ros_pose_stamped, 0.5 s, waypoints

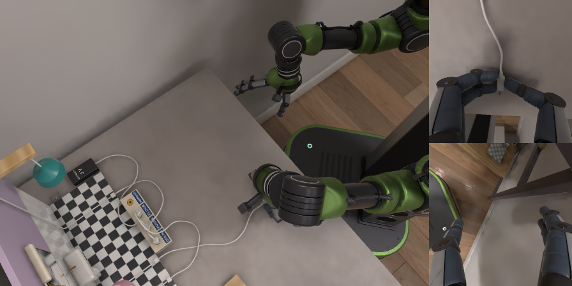R 374 -61 677, 43 18 -88, 90 -14 41, 126, tips 0 -75 146, 12 74 147, -12 74 147. L 318 260 793, -4 1 -100, 70 -71 -3, 9, tips 0 14 129, 12 -12 130, -12 -12 130. Camera 379 499 1684, 9 -37 -92, -98 -20 -2
right_pose: {position: {x: 0.3745, y: -0.0611, z: 0.6771}, orientation: {x: 0.721, y: 0.650, z: 0.227, w: 0.083}}
right_gripper: {position: 0.1261}
right_thumb: {thumb_x: 0.0000, thumb_y: -0.0748, thumb_z: 0.1456}
right_index: {index_x: 0.0115, index_y: 0.0736, index_z: 0.1467}
right_middle: {middle_x: -0.0115, middle_y: 0.0736, middle_z: 0.1467}
left_pose: {position: {x: 0.3177, y: 0.2598, z: 0.7932}, orientation: {x: -0.925, y: -0.380, z: 0.014, w: 0.012}}
left_gripper: {position: 0.0087}
left_thumb: {thumb_x: 0.0000, thumb_y: 0.0137, thumb_z: 0.1291}
left_index: {index_x: 0.0115, index_y: -0.0123, index_z: 0.1304}
left_middle: {middle_x: -0.0115, middle_y: -0.0118, middle_z: 0.1304}

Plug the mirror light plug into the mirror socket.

right_pose: {position: {x: 0.3746, y: -0.0612, z: 0.6769}, orientation: {x: 0.721, y: 0.650, z: 0.227, w: 0.083}}
left_pose: {position: {x: 0.4445, y: 0.2744, z: 0.8281}, orientation: {x: -0.883, y: -0.383, z: -0.243, w: 0.123}}
left_gripper: {position: 0.0051}
left_thumb: {thumb_x: 0.0000, thumb_y: 0.0122, thumb_z: 0.1285}
left_index: {index_x: 0.0115, index_y: -0.0104, index_z: 0.1294}
left_middle: {middle_x: -0.0115, middle_y: -0.0099, middle_z: 0.1294}
